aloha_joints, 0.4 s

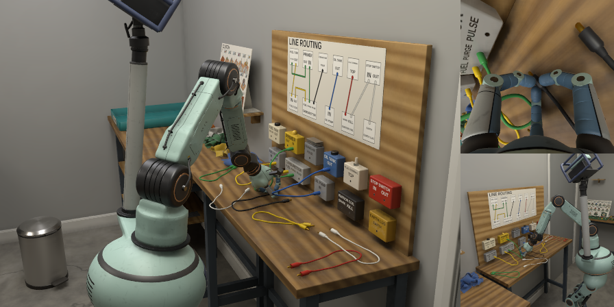R joints -42 37 113 -123 25 -37, 475 348 8, 63 17 -76, -73 -20 -65, 10, tips 0 -12 132, 12 5 133, -12 5 133. Torso joints 280. Base. Camera -280 -1251 714, 32 90 -29, 94 -35 -2
[-0.725, 0.640, 1.975, -2.151, 0.439, -0.645, 0.07, 0.000, -0.012, 0.132, 0.012, 0.005, 0.133, -0.012, 0.005, 0.133, 0.280, 0.000, 0.000, 0.000]

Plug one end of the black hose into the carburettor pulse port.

[-0.725, 0.647, 1.972, -2.157, 0.442, -0.638, 0.00, 0.000, -0.004, 0.127, -0.002, 0.000, 0.123, 0.001, 0.000, 0.124, 0.280, 0.000, 0.000, 0.000]
